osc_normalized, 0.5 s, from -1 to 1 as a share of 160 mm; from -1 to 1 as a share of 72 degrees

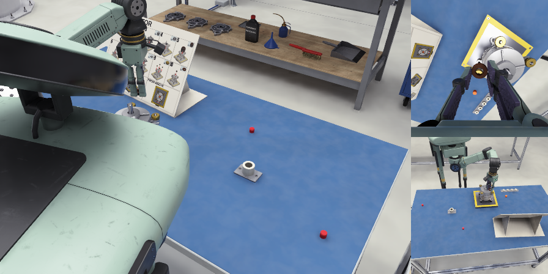R 702 161 214, 1 0 -100, -98 -22 -1, 30. Base. Camera -195 -334 796, 76 24 -61, 30 -95 0

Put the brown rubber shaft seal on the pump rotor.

[-0.364, 0.011, 0.058, 0.000, 0.000, 0.000, 0.70, 0.000, 0.000, 0.000]
